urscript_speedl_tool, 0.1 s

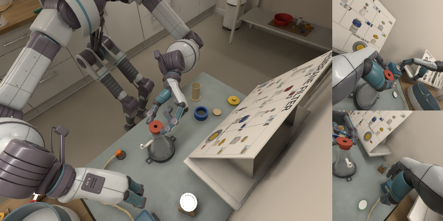R -170 521 110, 0 100 0, 98 0 -19, 69, tips 21 13 153, 30 103 155, 6 103 155. L -74 503 314, -62 33 -72, -76 0 65, 23, tips 21 -28 153, 22 -87 155, 9 -56 79. Camera 1525, -7 80 59, 100 9 0

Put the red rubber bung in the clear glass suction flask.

speedl(in_tool([0.000, 0.000, 0.000, 0.00, 0.00, 0.00]), a=5) # right
rq_move(107) # right
set_thumb([0.000, 0.000, 0.000]) # right
set_index([0.000, 0.000, 0.000]) # right
set_middle([0.000, 0.000, 0.000]) # right
speedl(in_tool([-0.013, 0.002, -0.001, 0.00, 0.00, 0.00]), a=5) # left
rq_move(238) # left
set_thumb([0.000, 0.000, 0.000]) # left
set_index([0.000, 0.000, 0.000]) # left
set_middle([0.000, 0.000, 0.000]) # left
